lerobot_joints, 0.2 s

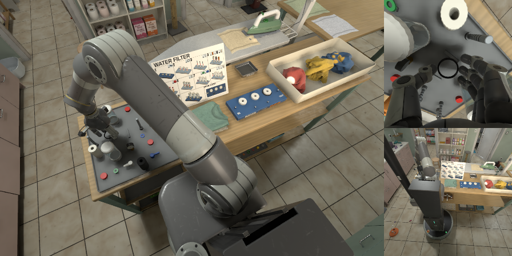R joints -22 53 13 88 -28 47 -4, 587 320 80, 1 0 -100, 83 56 1, 51, tips 0 -38 176, 30 37 178, 0 36 178, -30 37 178. Torso joints 902. Base. Head -26 60. Camera 0 129 895, 45 -22 -87, -44 -90 0
{"j1.pos": -22.4, "j2.pos": 53.2, "j3.pos": 12.7, "j4.pos": 87.5, "j5.pos": -28.0, "j6.pos": 47.2, "j7.pos": -4.4, "grip.pos": 34, "thumb_x.pos": 0.0, "thumb_y.pos": -38.0, "thumb_z.pos": 176.3, "index_x.pos": 30.3, "index_y.pos": 36.9, "index_z.pos": 178.1, "middle_x.pos": 0.0, "middle_y.pos": 36.4, "middle_z.pos": 178.5, "ring_x.pos": -30.3, "ring_y.pos": 36.9, "ring_z.pos": 178.1, "t1.pos": 902.3, "forward.pos": 0.0, "left.pos": 0.0, "turn_left.pos": 0.0, "pan.pos": -26.0, "tilt.pos": 59.9}

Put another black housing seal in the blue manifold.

{"j1.pos": -17.5, "j2.pos": 46.9, "j3.pos": 13.4, "j4.pos": 94.4, "j5.pos": -27.4, "j6.pos": 47.0, "j7.pos": -8.0, "grip.pos": 32, "thumb_x.pos": 0.0, "thumb_y.pos": -37.2, "thumb_z.pos": 176.3, "index_x.pos": 30.3, "index_y.pos": 36.6, "index_z.pos": 178.1, "middle_x.pos": 0.0, "middle_y.pos": 35.1, "middle_z.pos": 178.5, "ring_x.pos": -30.3, "ring_y.pos": 36.6, "ring_z.pos": 178.1, "t1.pos": 902.2, "forward.pos": 0.1, "left.pos": 0.0, "turn_left.pos": 0.0, "pan.pos": -26.0, "tilt.pos": 59.9}
